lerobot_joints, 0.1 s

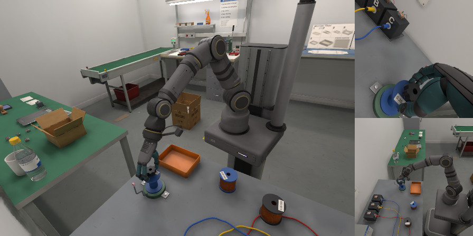R joints 37 23 33 102 -1 25 -20, 552 -30 89, -3 -1 -100, 98 19 -3, 41, tips 13 12 105, 20 65 105, 5 66 105. Torso joints 512. Base. Camera 758 351 539, -58 -64 -51, -70 71 -8
{"j1.pos": 36.7, "j2.pos": 23.1, "j3.pos": 32.9, "j4.pos": 102.2, "j5.pos": -1.2, "j6.pos": 24.8, "j7.pos": -19.9, "grip.pos": 51, "thumb_x.pos": 12.6, "thumb_y.pos": 12.1, "thumb_z.pos": 104.6, "index_x.pos": 20.3, "index_y.pos": 65.3, "index_z.pos": 105.1, "middle_x.pos": 5.4, "middle_y.pos": 66.2, "middle_z.pos": 105.0, "t1.pos": 511.6, "forward.pos": 0.0, "left.pos": 0.0, "turn_left.pos": 0.0}

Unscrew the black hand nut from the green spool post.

{"j1.pos": 2.0, "j2.pos": 17.6, "j3.pos": 0.9, "j4.pos": 105.0, "j5.pos": -26.8, "j6.pos": 24.7, "j7.pos": 39.3, "grip.pos": 52, "thumb_x.pos": 12.5, "thumb_y.pos": 12.4, "thumb_z.pos": 104.6, "index_x.pos": 20.3, "index_y.pos": 66.2, "index_z.pos": 105.1, "middle_x.pos": 5.7, "middle_y.pos": 66.4, "middle_z.pos": 105.0, "t1.pos": 511.6, "forward.pos": -0.2, "left.pos": -0.1, "turn_left.pos": 0.0}
